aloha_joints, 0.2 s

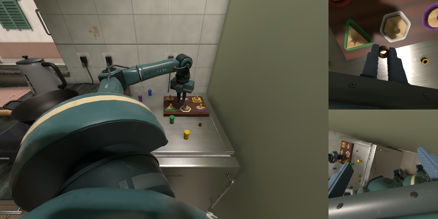R joints 31 132 44 97 -27 98 -126, 187 -237 580, 60 31 -74, -2 -92 -40, 110. L joints 56 79 -50 91 -99 92 42, 432 510 97, 8 3 -100, 54 -84 1, 16. Torso joints 379. Base. Head 60 38. Camera 72 75 470, 39 68 -62, 87 -50 0
[0.976, 1.381, -0.874, 1.583, -1.722, 1.612, 0.725, 0.14, 0.535, 2.298, 0.773, 1.688, -0.479, 1.719, -2.191, 1.00, 0.379, 0.000, 0.000, 0.000, 1.048, 0.664]

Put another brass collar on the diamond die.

[1.057, 1.229, -0.864, 1.288, -1.836, 1.650, 0.547, 0.00, 0.535, 2.297, 0.773, 1.688, -0.479, 1.719, -2.191, 1.00, 0.379, 0.000, 0.000, 0.000, 1.047, 0.665]
